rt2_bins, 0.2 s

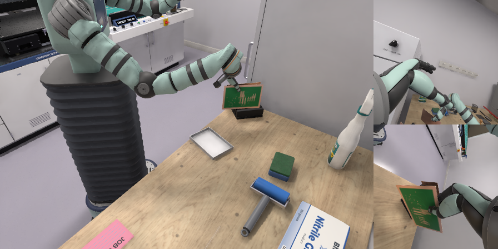R 590 -262 161, 55 -3 -83, -12 99 -11, 0, tips 13 33 104, 17 42 105, 5 42 105. L 502 40 494, -31 -93 -20, -83 37 -41, 81, tips 13 10 103, 18 -89 104, 3 -89 105. Camera 304 -1065 635, 8 78 -62, 99 -10 0

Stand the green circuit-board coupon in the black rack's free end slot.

0 155 145 128 154 129 131 255 128 128 128 128 128 128 128 128 128 128 128 128 128 128 128 0 128 128 128 128 128 128 128 128 128
